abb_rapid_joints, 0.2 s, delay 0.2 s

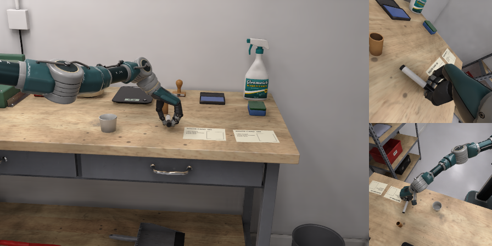R joints 58 59 -48 38 37 -63 57, 545 -712 34, -3 -3 -100, 27 -96 2, 12, tips 17 32 124, 22 60 125, 4 58 125, -12 56 122, -28 56 109. Torso joints 755. Camera -783 -828 567, 93 4 -37, 6 -100 3
MoveAbsJ [57.5,58.5,-47.5,37.6,36.5,-63.0,56.9], vmax, fine, tool0;
g_MoveTo 12.2;
Set_thumb [16.5,32.1,123.8];
Set_index [21.9,60.4,125.3];
Set_middle [4.3,58.2,124.9];
Set_ring [-12.3,56.1,121.6];
Set_little [-27.9,56.0,109.1];
Set_torso [755.1];

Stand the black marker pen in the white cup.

MoveAbsJ [60.2,67.5,-54.7,59.6,34.2,-76.7,47.1], vmax, fine, tool0;
g_MoveTo 0.0;
Set_thumb [17.1,52.3,116.6];
Set_index [20.7,46.5,120.2];
Set_middle [4.2,53.5,123.0];
Set_ring [-11.9,52.9,120.7];
Set_little [-27.8,55.8,109.1];
